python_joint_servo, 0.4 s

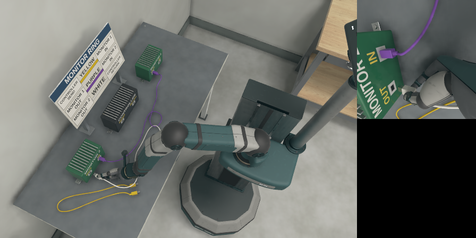R joints 61 63 99 -32 168, 380 -584 44, 60 -80 -7, -17 -4 -98, 3, tips 20 33 124, 16 57 126, 7 45 64. Torso joints 713. Base. Camera 617 -122 1454, -43 -16 -89, -41 91 3
arm.servo_j([1.058, 1.107, 1.724, -0.558, 2.927])
arm.gripper.move(0.003)
arm.move_thumb(0.020, 0.033, 0.124)
arm.move_index(0.016, 0.057, 0.126)
arm.move_middle(0.007, 0.045, 0.064)
torso.move(0.713)
base.move(0.000, 0.000, 0.000)

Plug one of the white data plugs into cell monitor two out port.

arm.servo_j([1.068, 1.121, 1.684, -0.530, 2.920])
arm.gripper.move(0.000)
arm.move_thumb(0.020, 0.040, 0.122)
arm.move_index(0.017, 0.049, 0.123)
arm.move_middle(0.007, 0.045, 0.063)
